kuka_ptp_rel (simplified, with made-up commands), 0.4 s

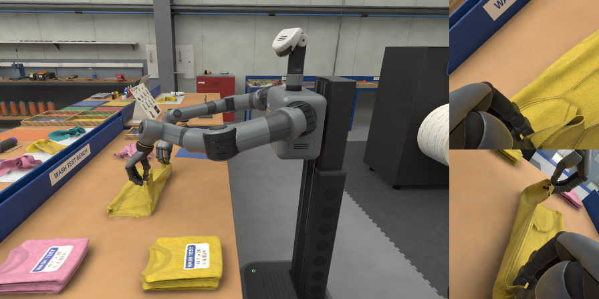R joints 48 63 -50 92 103 -59 -47, 599 -214 66, -1 1 -100, 28 96 1, 0, tips 18 46 120, 25 61 125, 6 59 125, -13 53 121. L joints 73 46 -75 91 66 -70 59, 645 79 108, -27 2 -96, -96 8 27, 0, tips 17 -46 120, 25 -60 125, 6 -57 124, -13 -52 121. Torso joints 650. Base. Camera 375 1086 606, -5 -94 -35, -100 5 1

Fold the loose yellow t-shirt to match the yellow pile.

R: PTP_REL {A1 1.05, A2 -3.24, A3 -0.38, A4 -5.20, A5 -0.27, A6 -0.81, A7 -2.42}
L: PTP_REL {A1 1.03, A2 -8.76, A3 -0.19, A4 -16.44, A5 4.62, A6 0.96, A7 -8.75}
L: SET_thumb({thumb_x 0.0, thumb_y -1.8, thumb_z -0.5})
L: SET_ring({ring_x 0.1, ring_y 0.9, ring_z 0.0})
